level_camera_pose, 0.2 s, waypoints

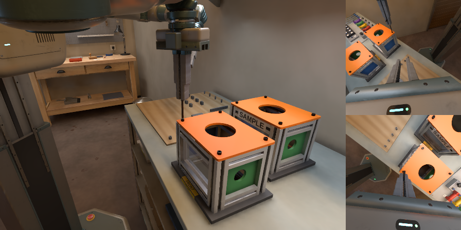R 21 170 518, 0 100 0, 80 0 -60, 4. L 56 141 824, -23 71 -67, -95 0 32, 20. Base. Camera 422, -1 41 91, 100 3 0
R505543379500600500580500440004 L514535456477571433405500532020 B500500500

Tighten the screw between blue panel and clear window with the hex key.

R505543380500600500575500434000
